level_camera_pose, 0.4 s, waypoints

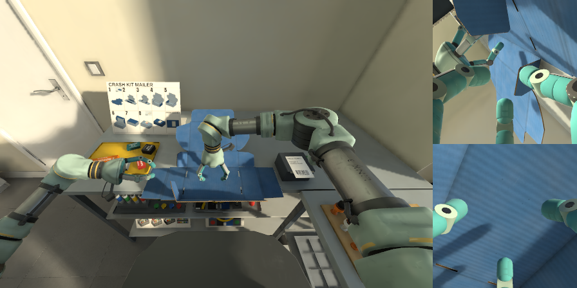R -14 519 381, 0 100 -2, 2 -2 -100, 78, tips 0 -47 146, 40 23 147, -41 23 147. L -254 460 343, 90 37 22, -38 93 -2, 33, tips 0 25 147, 21 -12 147, -21 -12 147. Base. Head 0 42. Camera 1410, 0 67 74, 100 0 0
R497630345500600498502498400078t500500500i500500500m500500500 L437615336590537522462593498033t500500500i500500500m500500500 B500500500 E500500

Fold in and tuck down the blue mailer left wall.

R502621336500600502502502400093t500492500i508504500m493504500 L436614350589536529460591509044t500506500i505497500m495497500
